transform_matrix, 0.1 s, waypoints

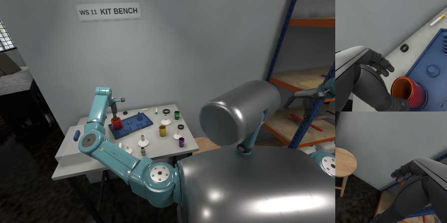R 415 -386 223, 0 0 -100, 100 0 0, 96, tips 15 -12 123, 21 106 124, 4 106 125. L 686 519 110, 0 0 -100, -97 -25 0, 64, tips 15 -7 124, 21 -86 125, 4 -86 125. Base. Camera -119 222 616, 84 -3 -53, -7 -100 -4
right matrix: 0.000 1.000 0.000 0.415 1.000 0.000 0.000 -0.386 0.000 0.000 -1.000 0.223; gripper: 0.096; thumb: 0.015 -0.012 0.123; index: 0.021 0.106 0.124; middle: 0.004 0.106 0.125
left matrix: 0.251 -0.968 0.002 0.686 -0.968 -0.251 -0.001 0.519 0.001 -0.001 -1.000 0.110; gripper: 0.064; thumb: 0.015 -0.007 0.124; index: 0.021 -0.086 0.125; middle: 0.004 -0.086 0.125
base: 0.000 0.000 0.000

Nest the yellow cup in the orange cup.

right matrix: 0.000 1.000 0.000 0.415 1.000 0.000 0.000 -0.385 0.000 0.000 -1.000 0.223
left matrix: 0.256 -0.967 0.001 0.679 -0.967 -0.256 0.000 0.495 0.000 -0.001 -1.000 0.124; gripper: 0.063; middle: 0.004 -0.087 0.125
